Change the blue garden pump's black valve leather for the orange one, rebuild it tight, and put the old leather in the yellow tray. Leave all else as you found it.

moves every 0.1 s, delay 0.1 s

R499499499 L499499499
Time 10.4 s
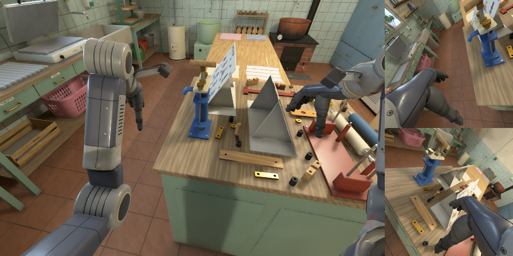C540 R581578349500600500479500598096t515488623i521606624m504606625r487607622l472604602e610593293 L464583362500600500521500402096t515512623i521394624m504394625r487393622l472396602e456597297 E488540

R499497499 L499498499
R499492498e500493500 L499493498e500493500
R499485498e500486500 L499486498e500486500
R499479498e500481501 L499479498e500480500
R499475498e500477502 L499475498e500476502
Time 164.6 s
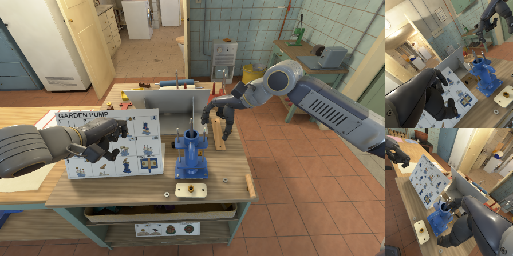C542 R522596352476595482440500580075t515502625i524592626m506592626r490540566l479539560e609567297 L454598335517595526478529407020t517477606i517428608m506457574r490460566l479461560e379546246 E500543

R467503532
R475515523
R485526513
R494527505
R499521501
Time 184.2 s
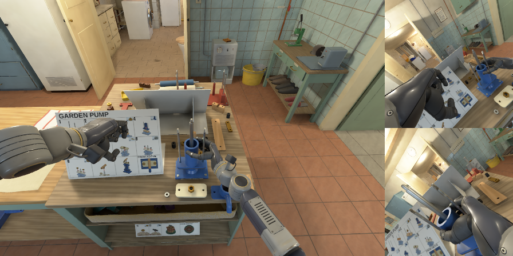C542 R503638368406510533533500594053t515519624i521587626m504587625r487587621l472593608e575635256 L454599335517595526478529407020t517477606i517428608m506457574r490460566l479461560e380546247 E500543

Rt505545481i499475497m501483497l500498501
Ri500475496m501482497r501491500l501495502
hold
Rl501497501
Rt504545480m500483497
R501499498
hold
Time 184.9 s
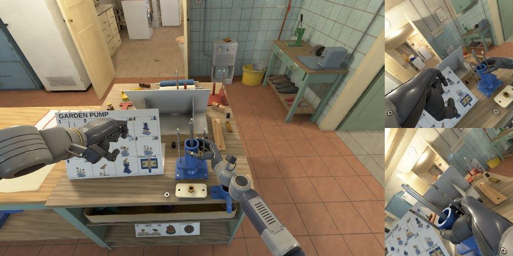C543 R504638368406510533533499594051t516520624i521585626m504586625r488586622l473590609e575635255 L454599335517595526478529407020t517477606i517428608m506457574r490460566l479461560e380546246 E500543

Rl500499500
hold
R501495498
R499483499
R499469499e559465541
R500459498m502484497r501493500l501499500e567448553
R502457497e552445549
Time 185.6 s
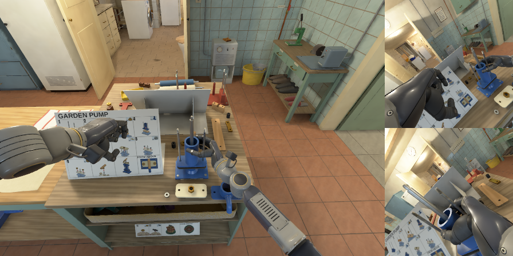C543 R503633368406511533533500594051t513520624i519585626m502586625r487586622l472589609e587629262 L454599335517595526478529407020t517477606i517428608m506457574r490460566l479461560e380546245 E500543

R500456497e533452539
R499457498e522456533
R498458498e516458528
R498456498e512459525
R499455498e510459522
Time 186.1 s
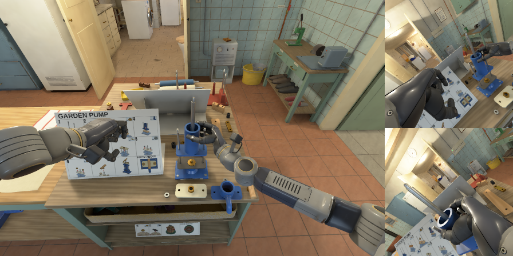C543 R504617368406511533533501594051t513520624i519585625m503586625r487586622l473586610e606604282 L454599335517595526478529407020t517477606i517428608m506457574r490460566l479461560e379546245 E500543

R499455498
R499455499
R500455500
R502457501e503451513
R502461501e499448512
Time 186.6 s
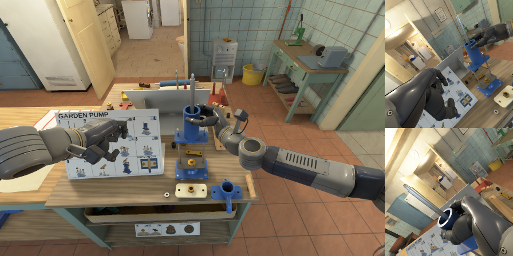C543 R504594368406511533533501594051t513520624i519585625m503586625r487586622l474585610e610582291 L454599335517595526478529407020t517477606i517428608m506457574r490460566l479461560e380546246 E500543

R501468500e498455508
R501477499e496466505
R501486498e498481502
Rt510545481r500493499l499503499e500495500
hold
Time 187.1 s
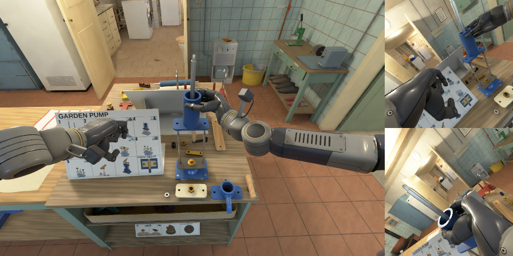C543 R504582368406510533533501594051t511520624i520585625m504586625r488587622l474585610e610561295 L454599335517595526478529407020t517477606i517428608m506457574r490460566l479461560e380546245 E500543

R502496499
R505495499
R517496499501501499500e507491492
R531496499e514485483
R543496500e521488474
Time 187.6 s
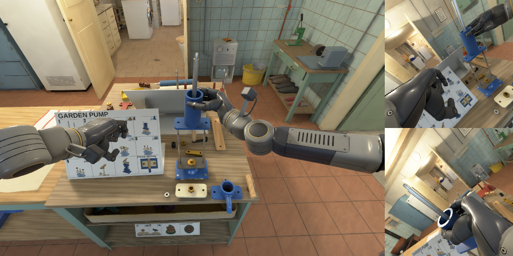C543 R507581369406511533533500594051t512520624i520585625m504586625r487587621l474584611e612560293 L454599335517595526478529407020t517477606i517428608m506457574r490460566l479461560e380546245 E500543

R550496501500500499500e525498467
R554494503e524511464
R555496504500500500500
R553500504500500500500
R549506503500500500500t510546480i500476497m500484497r501493500
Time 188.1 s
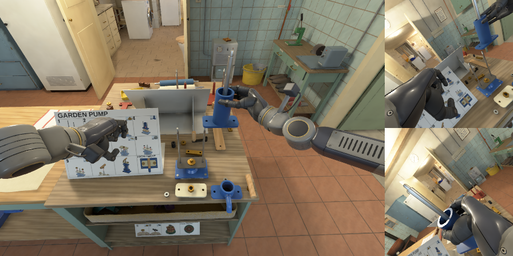C543 R532580371407512533534500594051t512520624i520585625m504586625r487587621l474584611e624561275 L454598335517595526478529407020t517477606i517428608m506457574r490460566l479461560e379545245 E500543

R543518503
R534528503
R522538501501500500500
R512544499e476555487
R504545497e473547489
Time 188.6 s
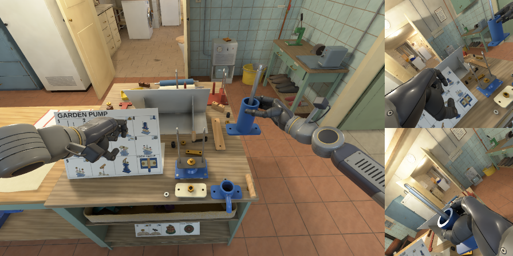C543 R553592374407513533534501594051t512520624i519586625m502586625r487587622l474584610e623594260 L453598335517595526478529407020t517477606i517428608m506457574r490460566l479461560e379545245 E500543

R500544497e471542492
R498546497e470539494
R498547498e469534496
R499547499e469529498
R501545499e471523501
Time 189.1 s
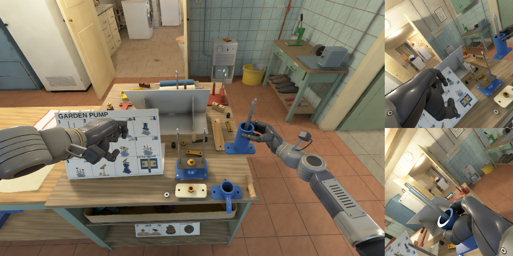C543 R555623374406513533533501594051t513520624i519586625m502586625r487586622l474584610e607618255 L454599335517595526478529407020t517477606i517428608m506457574r490460566l479461560e379546246 E500543

R501542499e475517503
R500537499e479512506
R500528499e485507506
R500519499e490504506
R500513498e494502505
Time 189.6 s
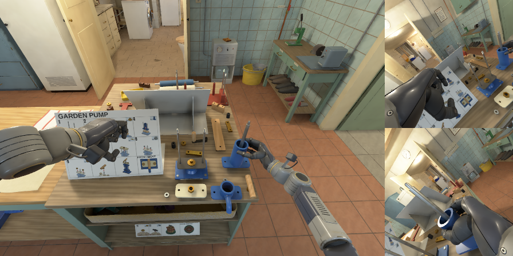C543 R555647374406512533533501594051t512520624i519586625m502586625r487586622l473585610e594627256 L454599335517595526478529407020t517477606i517428608m506457574r490460566l479461560e379546246 E500543

R499510497
hold
hold
R501499499
hold
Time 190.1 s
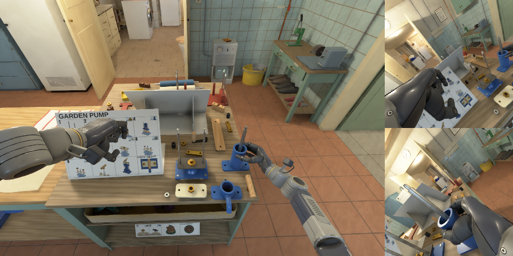C543 R555652374406512533533500594051t513520624i519586626m503586625r488587622l473585610e592629257 L454599335517595526478529407020t517477606i517428608m506457574r490460566l479461560e379546246 E500543

hold
R500497499500500500500
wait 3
R500499498t507536488i500481498m501488498r499495500
Rt502513498i500494500m500496500r500498500l500501500
Rt500499500i500501500m500501500r500501500
Rt500498500i500502500m500502500r501502500l500502499
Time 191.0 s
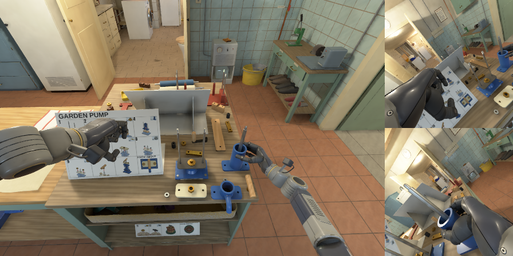C543 R555652374406513533533500594052t513520624i519586625m503586625r487587622l473585610e592629257 L454599335517595526478529407020t517477606i517428608m506457574r490460566l479461560e379546246 E500543

Rt501497500i500503500m500503500r500504500l500503499
Rt501497500i500504500m500504500r500505500l500504499
Rt502481499i501512500m500511500r500511500l499514495
Rt502476500i501516499m501517500r500514500l498517493
Rt502478500
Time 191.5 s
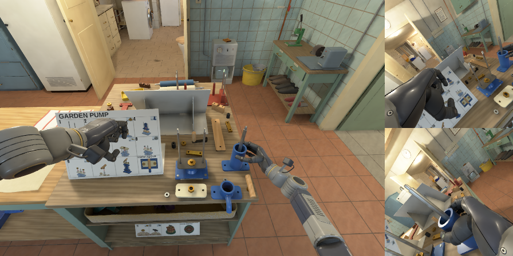C542 R555652374406512533533500594065t513513624i519593626m503593626r488593622l473590609e592628258 L454599335517595526478529407020t517477606i517428608m506457574r490460566l479461560e379546247 E500543

Rt501489500i501506499r500508500l499507496
R502499498i501500500m501499500r500502500
R512498495i501498501m500496500r500498500l500501500
R522497492i500497501r500496500l499500500
R529496490499501500500l499500500
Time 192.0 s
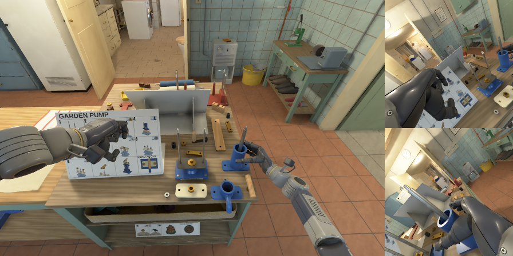C542 R557652374406512533533500594096t515491624i521604625m504604626r488605622l472601604e592628257 L454599335517595526478529407020t517477606i517428608m506457574r490460566l479461560e380546246 E500543

R528496486t500501500i500497500m500498499r500498500l500499501
R515496475t500506502m501500500e504501478
R498496464t500503500m500498499r500498500l501500500e495507465
R483495458500499500500t500506501m500498500l500498501e484511458
R473493458500499499500t500499499i500506498m500499500e477511458
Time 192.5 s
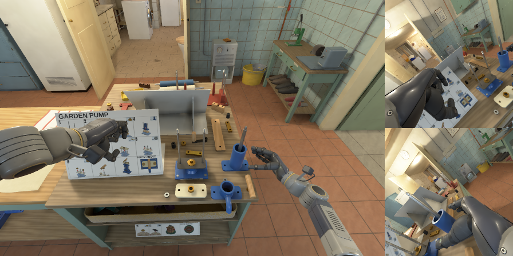C543 R566650363407513534534501594089t515495625i521597627m504602625r488601622l472600604e594629246 L454599335517595526478529407020t517477606i517428608m506457574r490460566l479461560e379546246 E500543

R461490466500498494500t500503501i500504499m500498501e482505464
R452487477499497489500t500513501i500499500m500495500e501496475
R448487483498497486500t500498500i500501499m500499500e525486487
R449488485497497486500t500503500i500502499m500499500e546475502
R460489487498497489500t500491499m500503500e549470515
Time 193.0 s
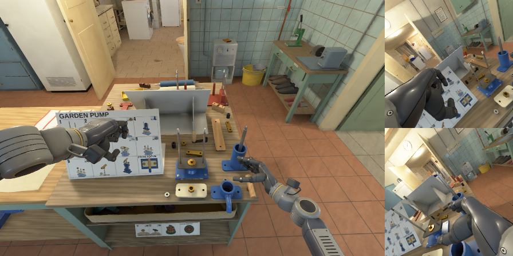C542 R546646347409527531532498595077t515504626i521594627m504597625r488600622l472599605e592629229 L454599336517595526478529407020t517477606i517428608m506457574r490460566l479461560e380546247 E500543

R474490490500498493500t500495499e533478517
R481493493500498495500e508495508
R482494493499499496500e484512497
R483494494499499495500e471520491
R483495494499499493500e469520493
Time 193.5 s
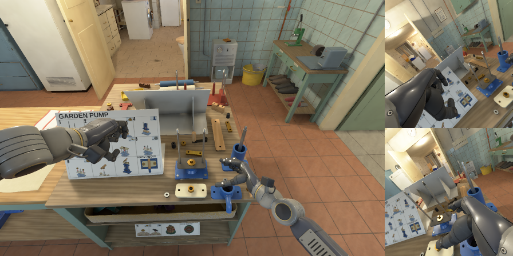C542 R530642342413541527528496596088t515495625i520595627m504599625r488600622l472599605e603623233 L454599336517595526478529407020t517477606i517428608m506457574r490460566l479461560e379546247 E500543

R482497495498498489500e470518499
R483500496498497485500e471516506
R487502498498497482500e479512512
R489503499497497481500e487508517
R491502499497497482500e489506520
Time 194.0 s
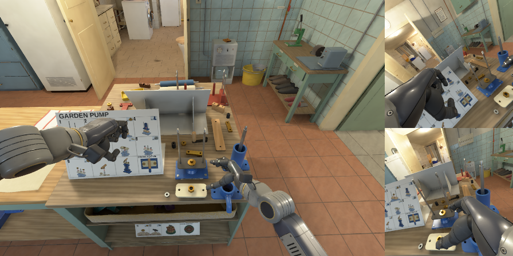C542 R521642340423560522523493597088t515495625i520595627m504599625r488600622l472599605e588632234 L454599336517595526478529407020t517477606i517428608m506457574r490460566l479461560e380546247 E500543

R491502498497497482500e484507519
R490502497498497482500
R489502497498496482500
R489503497497496482500
R488504497497497482500
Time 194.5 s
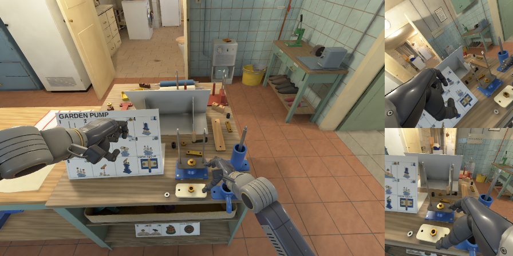C542 R517644339447584515514492599088t515495625i520595627m504599625r488600622l472599605e579636244 L454599336517595526478529407020t517477606i517428608m506457574r490460566l479461560e380546247 E500543

R488503499497497482500
R488502499497497483500
R489502499498497483500
R488503498498496483500
R488503497497496482500
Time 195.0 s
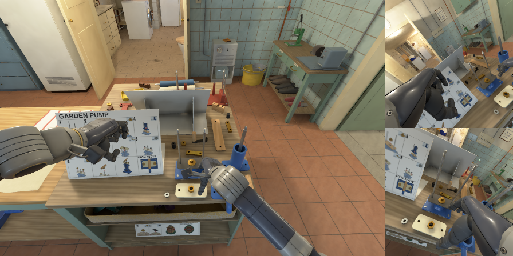C542 R512647338477597507506494600088t515495625i520595627m504599625r488600622l472599605e580631265 L454599335517595526478529407020t517477606i517428608m506457574r490460566l479461560e379546247 E500543

R489503497497497482500
R489503497498497484500e487484535
R491503498498497486500
R494502498498498489500
R496501498499498492500
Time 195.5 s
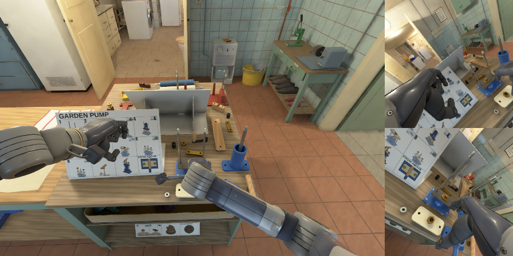C542 R507649337508600502499498600088t515495625i520595627m504600625r488600622l472599605e574623285 L454599335517595526478529407020t517477606i517428608m506457574r490460566l479461560e380546246 E500543

R498501499
R500500499
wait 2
Ri501505498
Rt500499500i501506498r500497500
Rt500497499i502508498m501502500r500477498l501491504
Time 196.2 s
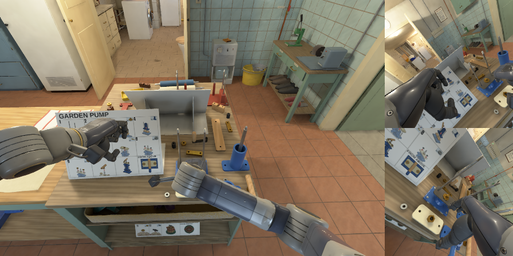C542 R506649337515599502497499600088t515494625i521595627m504599625r488600622l472599605e571621288 L454599335517595526478529407020t517477606i517428608m506457574r490460566l479461560e380546246 E500543

Rt500495499i502509497m502505500r501449479l504462502
Rt500494499i502509498m502506500r502445454l508442480
Rr502466449l506451455
Rr502489465l503478453
Rm500501500r501499487l500498473
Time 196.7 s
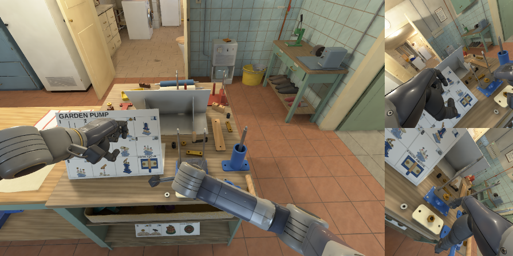C542 R506649337515599502497499600096t515488623i523605624m506605625r490540574l479538577e571621288 L454599335517595526478529407020t517477606i517428608m506457574r490460566l479461560e380546246 E500543

Rr500500496l500501491
hold
Rl500500499
hold
R501500505t500505502i500493502m500495500
R500502519
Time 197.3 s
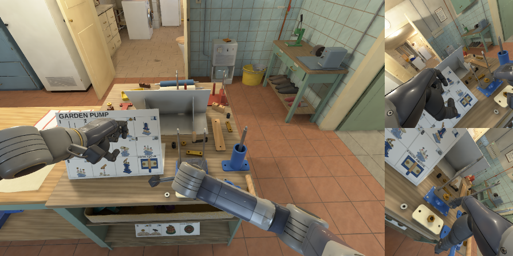C542 R506649337515599502497499600096t515488623i523606624m506606625r490540566l478539560e571621288 L454599335517595526478529407020t517477606i517428608m506457574r490460566l479461560e380546246 E500543

R498504533499500500500t500511501i500487501m500489500
R498504543t500513501i500488500m500488500
R497504547500500501500t500512500i501490500m500488500e491482520
R498504546t500510500i501490500m500488500e490482519
R499504539t500510500i500489500m500488500e489485515
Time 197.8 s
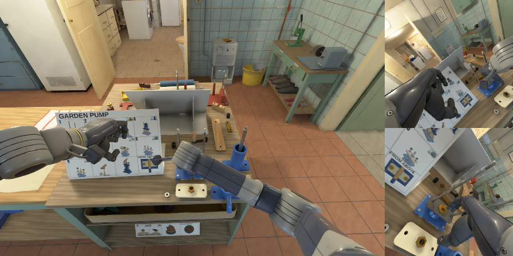C543 R504652358516599500497500600071t515504625i524589626m506590625r490540566l478539560e568615295 L454599335517595526478529407020t517477606i517428608m506457574r490460566l479461560e380546246 E500543

R499503528t500511500i500490500m500488500
R500501517t500510500i500495500m500493500
R501500507t500508500i500495500m500495500
Rt500502499m500497499
Rt501516497i499488498m500490497r500500498l501501498
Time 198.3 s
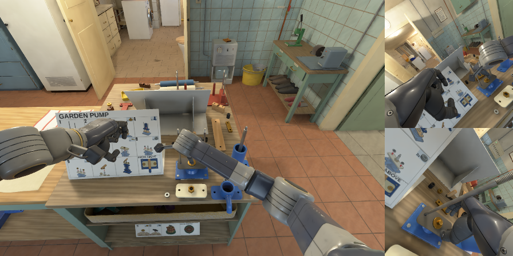C543 R503653369515599500497500600044t515518625i524577626m506576625r490540566l478539560e564610300 L454599335517595526478529407020t517477606i517428608m506457574r490460566l479461560e380546246 E500543

Rt500503499i500497499m500498499r500500499l501500500
R501503499t500500501i500498500m500499501r500500501
R501511499t500499501i500499501m500498502r500500501l500500501
R501516499m500497501
R501516499t500502500i500499500m500499500
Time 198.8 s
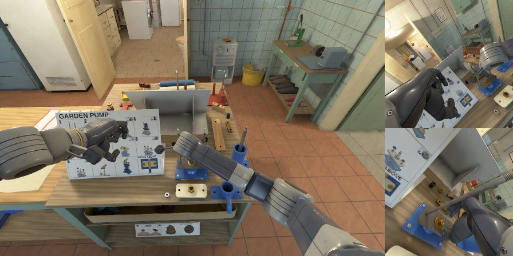C543 R503657369515599501497500600033t515523624i523570625m506571625r490540566l479539560e563611300 L454599335517595526478529407020t517477606i517428608m506457574r490460566l479461560e380546246 E500543

R501512499t500508499i500496499m500497499r500500499l500500499
R501506499t500502500i500498500m500499500r501500500
Rt500507498i500496499m500495499r500500498l500500498
Rt500497500i500501500m500500501r500500501l500500501
Rt500502500i500496500m500496500l500500501
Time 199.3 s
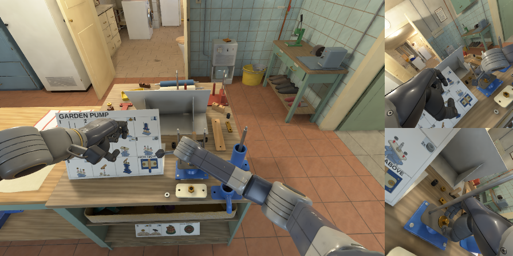C543 R503661369515599501497500600022t515529623i523566625m506567625r490540565l479539558e563613298 L454599335517595526478529407020t517477606i517428608m506457574r490460566l479461560e380546246 E500543

Ri500498501m500496501r500500501
Rt500502501i500497501m500495500
Rt500502501i500496500m500495500
Rt500503501i500494500m500495500
Rt500504500i500494500m500495500
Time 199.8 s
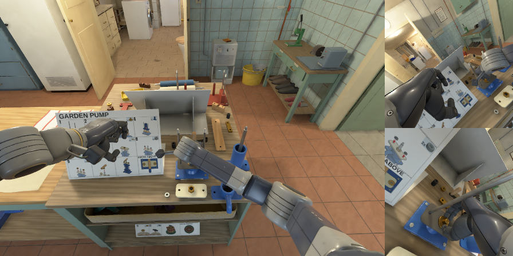C543 R503661369515599501497500600017t515530625i523562626m506561625r490540566l478539560e563613298 L454599335517595526478529407020t517477606i517428608m506457574r490460566l479461560e380546246 E500543

Rt500505500i500495500m500495500
Rt500506500i500494500m500495500
Rm500495500
Rt500504499i500497499m500498499
Rt501510496i499495497m500496497r500500498l501500498
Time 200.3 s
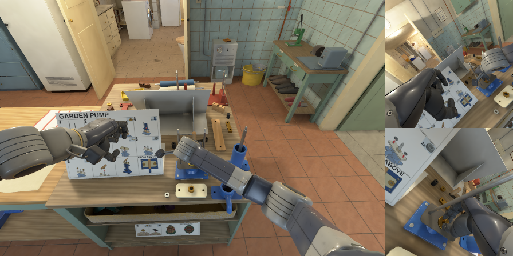C543 R503661369515599501497500600007t515534625i524556627m506556626r490540566l478539560e563613298 L454599335517595526478529407020t517477606i517428608m506457574r490460566l479461560e380547246 E500543

Rt501517493i498493496m500493495r500500497
Rt501518493i498492496l501500497
Ri498491497m500491496r500500497l501500497
Rr500500497
Rm499491496r500500497l500500498
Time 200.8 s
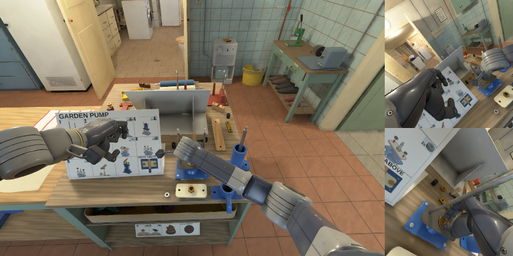C543 R503661369515599501497500600005t516536624i524556625m507556625r490540562l479539556e563613298 L454599335517595526478529407020t517477606i517428608m506457574r490460566l479461560e380546246 E500543

Rr500500497l500500498
R501496498
R502489495r500501497l500501498
R502484487
R502486473e510505495
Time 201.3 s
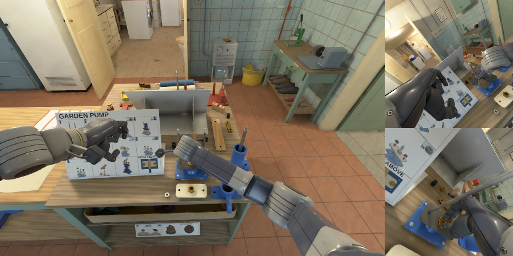C543 R504658368515599501497500600005t515536624i524555625m506556625r491540558l479540553e563613298 L454599335517595526478529407020t517477606i517428608m506457574r490460566l479461560e380546246 E500543

R504492461t502516494r499501498l500501498
R510498456
R517504457
R522509461r500502499l500501499e521519471
R520514470
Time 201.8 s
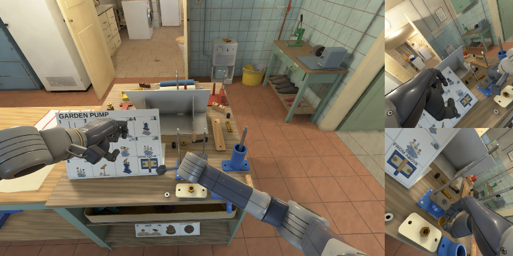C542 R509656348515599501497499600005t516536624i524556626m506556625r490541556l478541551e571620289 L454599335517595526478530407020t517477606i517428608m506457574r490460566l479461560e380546246 E500543

R511520483
R503522493
R500519497
R500513498
hold
